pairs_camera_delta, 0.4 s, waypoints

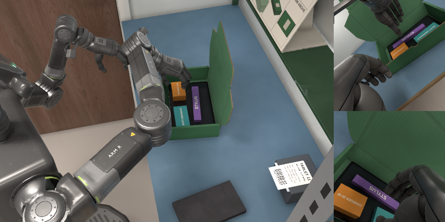R 29 -106 1238, 11 61 78, 99 -10 -6, 39, tips 15 19 124, 21 74 125, 4 74 125, -13 74 122, -27 76 109. L -190 -157 1262, 18 60 78, -98 16 11, 63, tips 15 -8 124, 21 -86 126, 4 -86 125, -13 -86 122, -27 -86 110. Base. Camera 1036, -4 -62 -78

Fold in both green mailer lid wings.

R: position x=-1 y=-2 z=+2 rotation rx=-0.4 ry=+0.1 rz=-0.3 grip=+1 thumb thumb_x=+0 thumb_y=+0 thumb_z=+0 ring ring_x=+0 ring_y=+1 ring_z=+0 little little_x=+0 little_y=+0 little_z=+0 | L: position x=-1 y=-1 z=+2 rotation rx=-0.1 ry=-0.8 rz=-0.3 grip=+1 thumb thumb_x=+0 thumb_y=+0 thumb_z=+0 index index_x=+0 index_y=+0 index_z=+0 middle middle_x=+0 middle_y=+0 middle_z=+0 ring ring_x=+0 ring_y=+0 ring_z=+0 little little_x=-1 little_y=-3 little_z=-2 | base forward=-4 left=+74 turn_left=-7.3
